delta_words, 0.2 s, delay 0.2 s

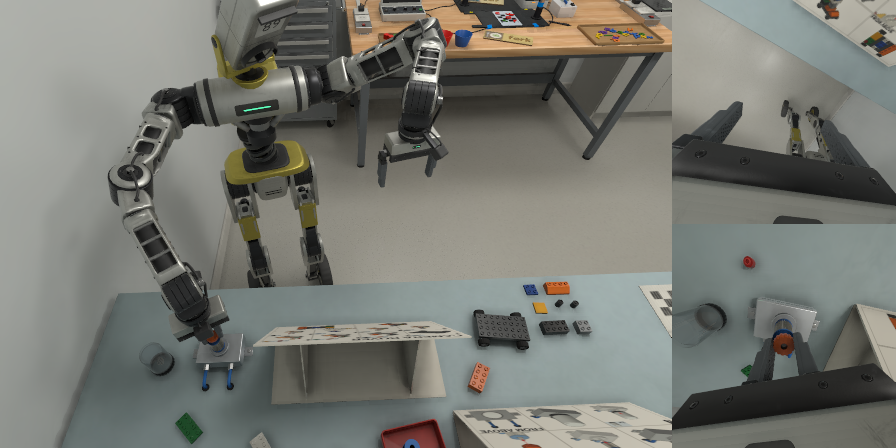R -303 845 352, 0 100 1, 89 0 45, 26. L 159 614 648, 0 100 0, -96 0 -28, 110. Base. Camera 958, -1 77 63, 100 1 0

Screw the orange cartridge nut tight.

R right 0 cw 51 close 13 L right 0
